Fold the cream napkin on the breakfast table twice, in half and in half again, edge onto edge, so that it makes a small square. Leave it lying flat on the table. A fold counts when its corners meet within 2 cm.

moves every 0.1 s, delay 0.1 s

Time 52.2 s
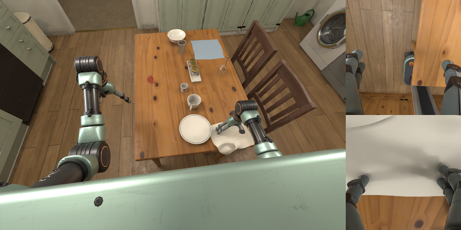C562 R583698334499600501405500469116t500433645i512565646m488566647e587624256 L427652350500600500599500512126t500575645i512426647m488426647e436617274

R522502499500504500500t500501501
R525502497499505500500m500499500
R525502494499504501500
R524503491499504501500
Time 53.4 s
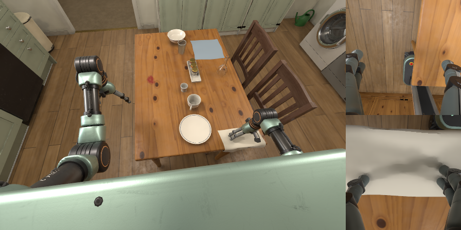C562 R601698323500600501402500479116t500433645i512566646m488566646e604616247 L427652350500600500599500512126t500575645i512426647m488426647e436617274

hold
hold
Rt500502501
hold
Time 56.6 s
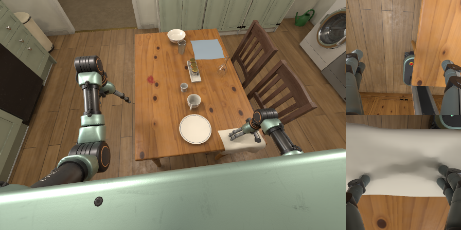C562 R601698323500600501402500479114t500434645i512565647m488566646e604616246 L427652350500600500599500512126t500575645i512426647m488426647e436617274

Ri500501499
R499503500
R498502507
R497502516t500502501
R497502521m500499501
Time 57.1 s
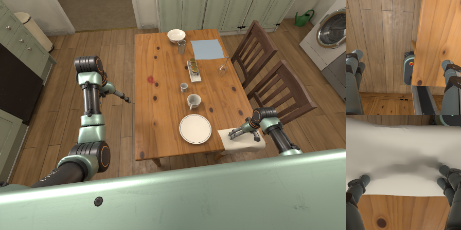C562 R601698325500600500402500479115t500434645i512566646m488566646e603616248 L427652350500600500599500512126t500575645i512426647m488426647e436617275

R496502521i500499501
R496502520
R496502520
R496502521
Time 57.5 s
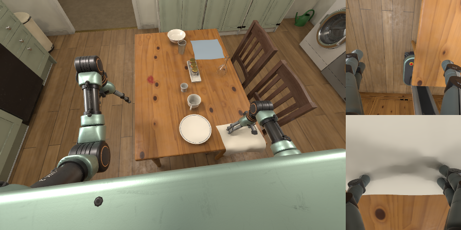C562 R600698334500600500402500480115t500434646i512566646m488566647e598619256 L427652350500600500599500512126t500575645i512426647m488426647e436617274

R497502520
R497502517t500501500
R498502512
Rm500498500
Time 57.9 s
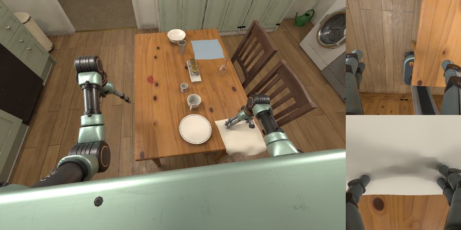C562 R599698342500600500402500480115t500434645i512566647m488566647e594619264 L427652350500600500599500512126t500575645i512426647m488426647e436617274

R499501501
Ri500499500
hold
hold
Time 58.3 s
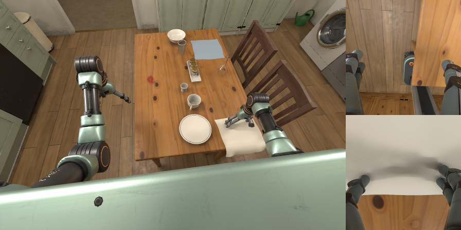C562 R598698343500600500402500479114t500434645i512565647m488565647e593619266 L427652350500600500599500512126t500575645i512426647m488426647e436617274

Rt500501501
hold
Rm500500501
Rm500501500
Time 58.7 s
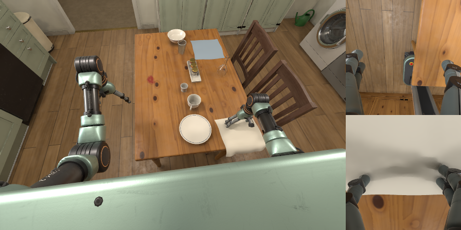C562 R599698343500600500402500480114t500434646i512565647m488565647e593619266 L427652350500600500599500512126t500575645i512426647m488426647e436617274

hold
hold
hold
hold
